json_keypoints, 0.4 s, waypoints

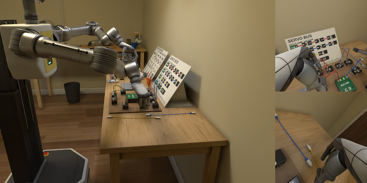R 648 -177 813, 0 0 -100, 36 -93 0, 13, tips 16 30 122, 18 72 123, 7 47 80, -11 43 71. L 598 150 1011, 0 -42 -91, -100 0 0, 15, tips 16 -28 122, 18 -73 123, 7 -47 80, -11 -44 71. Base. Camera 488 -1171 1285, 12 93 -35, 99 -12 1
{"right": {"points": [647.7, -177.1, 932.7, 641.6, -162.1, 812.7, 653.6, -192.8, 812.7], "thumb": [16.4, 30.3, 121.6], "index": [17.7, 72.0, 123.1], "middle": [7.1, 46.8, 79.7], "ring": [-10.9, 43.2, 71.0]}, "left": {"points": [598.2, 200.3, 1119.8, 580.2, 149.8, 1010.9, 615.7, 149.9, 1010.8], "thumb": [16.1, -28.4, 121.7], "index": [18.0, -72.9, 123.4], "middle": [6.8, -47.3, 80.0], "ring": [-11.1, -43.6, 71.0]}, "base": [0.0, 0.0, 0.000]}

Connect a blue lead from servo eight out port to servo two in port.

{"right": {"points": [669.6, -178.3, 900.4, 664.1, -162.3, 780.4, 675.7, -193.4, 780.3], "thumb": [16.4, 29.8, 121.7], "index": [18.0, 71.7, 123.0], "middle": [7.1, 46.9, 79.6], "ring": [-10.9, 43.1, 70.6]}, "left": {"points": [598.4, 200.4, 1119.5, 580.5, 150.0, 1010.7, 615.9, 150.0, 1010.6], "thumb": [16.5, -29.0, 121.7], "index": [18.0, -72.0, 123.3], "middle": [6.8, -47.4, 80.2], "ring": [-11.1, -43.6, 70.7]}, "base": [0.1, -0.1, 0.000]}
